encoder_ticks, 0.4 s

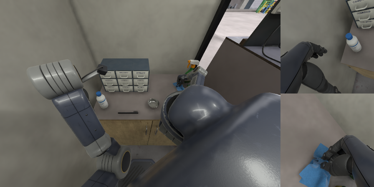R joints 88 53 -22 47 44 -71 -49, 284 -760 23, -1 -1 -100, 89 -45 0, 0, tips 16 40 125, 23 52 126, 4 49 126, -13 47 121, -28 49 109. L joints -65 63 22 98 -54 -115 7, 424 -62 281, 0 0 -100, -100 0 0, 96, tips 15 12 123, 21 -106 124, 4 -106 125, -13 -107 122, -28 -104 102. Torso joints 572. Head -45 48. Camera 88 -59 611, 47 -47 -75, -71 -71 0
3050,2649,1798,2582,2545,1240,1494,0,16,40,125,23,52,126,4,49,126,-13,47,121,-28,49,109,1304,2760,2298,3168,1435,735,2128,96,15,12,123,21,-106,124,4,-106,125,-13,-107,122,-28,-104,102,572,1537,2595

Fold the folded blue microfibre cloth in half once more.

3042,2646,1817,2669,2539,1215,1577,0,17,61,117,20,41,122,4,41,123,-13,47,121,-28,49,109,1304,2760,2299,3169,1435,734,2128,96,15,12,123,21,-106,124,4,-106,125,-13,-107,122,-28,-104,102,572,1537,2595
